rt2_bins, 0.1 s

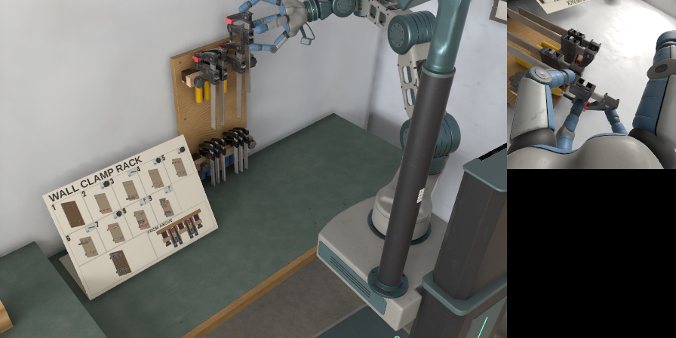R 621 76 536, 41 89 -21, 37 5 93, 83, tips 0 -51 157, 123 0 139, 0 50 157, -34 0 164. Base. Camera -533 855 1119, 65 -45 -61, -57 -82 0

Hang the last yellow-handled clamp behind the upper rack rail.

0 128 128 126 128 128 128 147 128 128 128 128 128 128 128 128 128 128 128 128 128 128 128
